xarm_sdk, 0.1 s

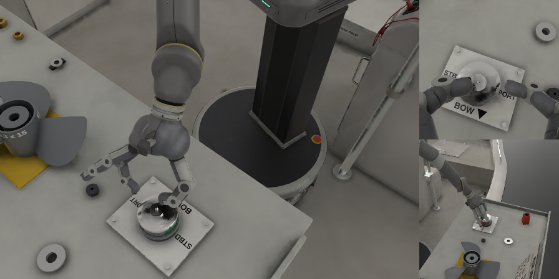R 657 337 114, 52 33 -79, 55 -83 2, 42, tips 0 -34 158, 30 124 157, 0 31 160, -30 124 157. Camera 760 698 816, -33 -47 -82, -82 57 1
arm.set_servo_cartesian([657.0, 337.3, 113.9, 178.6, -37.8, 34.4])
arm.set_gripper_position(235)
arm.move_thumb(0.0, -34.2, 158.1)
arm.move_index(30.3, 124.0, 157.2)
arm.move_middle(0.0, 31.2, 160.0)
arm.move_ring(-30.3, 124.0, 157.2)

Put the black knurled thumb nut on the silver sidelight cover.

arm.set_servo_cartesian([662.5, 327.9, 122.1, 176.4, -35.2, 37.9])
arm.set_gripper_position(233)
arm.move_thumb(0.0, -33.8, 158.2)
arm.move_index(30.3, 124.2, 157.1)
arm.move_middle(0.0, 30.6, 159.8)
arm.move_ring(-30.3, 124.2, 157.1)
